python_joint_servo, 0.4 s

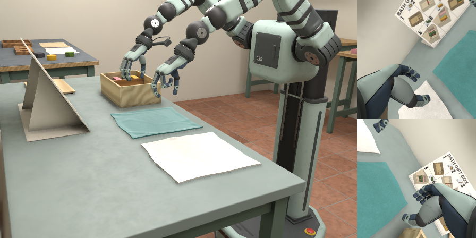R joints 129 13 37 78 30 -16 -31, 642 -107 146, -1 0 -100, 96 29 -1, 45, tips 13 10 104, 17 68 105, 3 68 105, -10 69 102. L joints 141 -9 2 86 0 -17 10, 631 138 147, -1 0 -100, -100 -1 1, 45, tips 12 -11 104, 20 -68 105, 6 -68 105, -8 -34 55. Torso joints 655. Base. Camera 1055 1048 423, -43 -84 -34, -89 45 2
right.servo_j([2.260, 0.221, 0.651, 1.361, 0.515, -0.286, -0.546])
right.gripper.move(0.045)
right.move_thumb(0.013, 0.010, 0.104)
right.move_index(0.017, 0.068, 0.105)
right.move_middle(0.003, 0.068, 0.105)
right.move_ring(-0.010, 0.069, 0.102)
left.servo_j([2.455, -0.158, 0.031, 1.506, -0.001, -0.305, 0.168])
left.gripper.move(0.045)
left.move_thumb(0.012, -0.011, 0.104)
left.move_index(0.020, -0.068, 0.105)
left.move_middle(0.006, -0.068, 0.105)
left.move_ring(-0.008, -0.034, 0.055)
torso.move(0.655)
base.move(0.000, 0.000, 0.000)

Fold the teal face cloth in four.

right.servo_j([2.030, 0.086, 0.612, 1.080, 0.526, -0.245, -0.445])
left.servo_j([2.151, -0.189, 0.029, 1.142, -0.015, -0.353, 0.122])
left.move_thumb(0.012, -0.010, 0.104)
